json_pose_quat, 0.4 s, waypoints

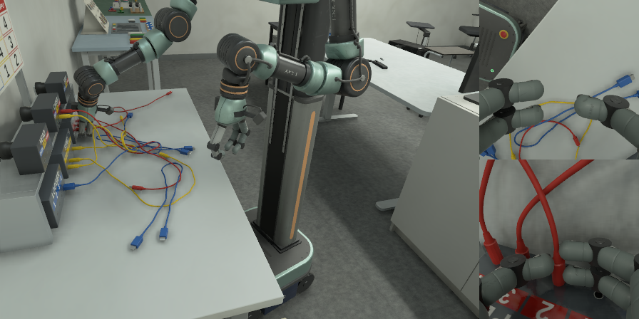R 565 -325 18, 13 -45 -88, 26 88 -41, 5, tips 0 -13 129, 12 8 130, -12 10 131. L 352 273 171, 8 -1 -100, 92 39 7, 24, tips 0 21 129, 12 -20 131, -12 -20 130. Base. Camera 715 838 580, -49 -69 -53, -83 56 5
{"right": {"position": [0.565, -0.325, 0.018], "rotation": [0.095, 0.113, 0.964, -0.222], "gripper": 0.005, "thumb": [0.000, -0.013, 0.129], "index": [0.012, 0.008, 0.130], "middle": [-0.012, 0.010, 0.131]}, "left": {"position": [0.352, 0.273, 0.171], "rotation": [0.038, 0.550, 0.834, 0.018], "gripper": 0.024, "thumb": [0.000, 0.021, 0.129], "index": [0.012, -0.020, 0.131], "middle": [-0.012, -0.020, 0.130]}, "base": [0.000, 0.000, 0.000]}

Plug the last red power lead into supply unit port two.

{"right": {"position": [0.564, -0.325, 0.018], "gripper": 0.000, "thumb": [0.000, 0.005, 0.117], "index": [0.012, -0.006, 0.121], "middle": [-0.012, -0.007, 0.120]}}
